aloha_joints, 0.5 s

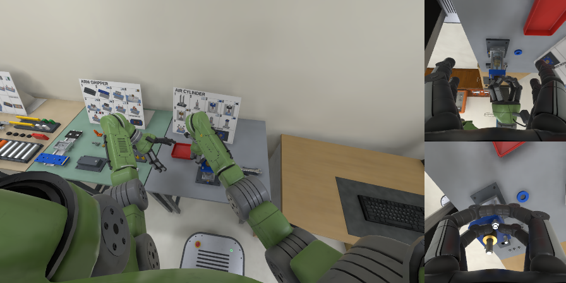R joints -38 14 52 33 137 124 -159, 491 122 156, 0 0 -100, 90 -44 0, 0, tips 18 -5 129, 18 4 129, -18 11 132, -18 -12 132. L joints 34 -11 75 35 142 165 -96, 449 281 201, 0 -65 -76, 100 0 0, 126, tips 18 74 147, 18 -74 147, -18 -74 147, -18 74 147. Torso joints 822. Base. Camera 106 13 839, 58 8 -81, 14 -99 0
[0.585, -0.197, 1.318, 0.610, 2.481, 2.882, -1.684, 1.00, 0.018, 0.074, 0.147, 0.018, -0.074, 0.147, -0.018, -0.074, 0.147, -0.018, 0.074, 0.147, -0.663, 0.252, 0.911, 0.580, 2.383, 2.166, -2.779, 0.00, 0.018, -0.005, 0.129, 0.018, 0.004, 0.129, -0.018, 0.011, 0.132, -0.018, -0.012, 0.132, 0.822, 0.000, 0.000, 0.000]

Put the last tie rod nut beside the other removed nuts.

[0.585, -0.199, 1.319, 0.611, 2.481, 2.882, -1.684, 1.00, 0.018, 0.074, 0.147, 0.018, -0.074, 0.147, -0.018, -0.074, 0.147, -0.018, 0.074, 0.147, -0.663, 0.249, 0.927, 0.578, 2.373, 2.182, -2.788, 0.00, 0.018, 0.011, 0.117, 0.018, -0.020, 0.109, -0.018, -0.019, 0.107, -0.018, 0.018, 0.108, 0.822, 0.000, 0.000, 0.000]
